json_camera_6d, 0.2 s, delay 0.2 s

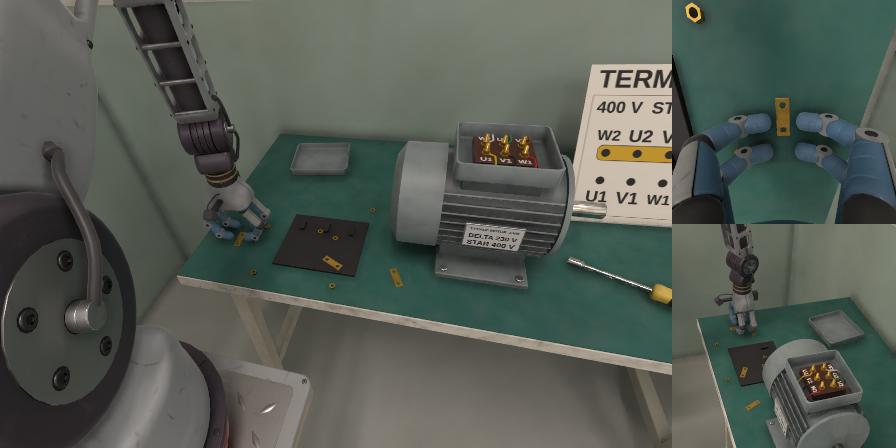R -208 22 788, 8 73 68, -98 -5 17, 24, tips 18 -20 130, 18 20 131, -18 20 131, -18 -20 131. Base. Camera 535, -7 -73 -68
{"arm": {"position": [-0.208, 0.022, 0.788], "rotation": [-0.159, 0.680, -0.716, -0.984, -0.054, 0.168], "gripper": 0.024, "thumb": [0.018, -0.020, 0.130], "index": [0.018, 0.020, 0.131], "middle": [-0.018, 0.020, 0.131], "ring": [-0.018, -0.020, 0.131]}, "base": [0.000, 0.000, 0.000]}

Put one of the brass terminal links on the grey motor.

{"arm": {"position": [-0.208, 0.024, 0.790], "rotation": [-0.159, 0.680, -0.716, -0.984, -0.054, 0.168], "gripper": 0.023, "thumb": [0.018, -0.018, 0.130], "index": [0.018, 0.018, 0.131], "middle": [-0.018, 0.019, 0.130], "ring": [-0.018, -0.019, 0.131]}, "base": [0.000, 0.000, 0.000]}
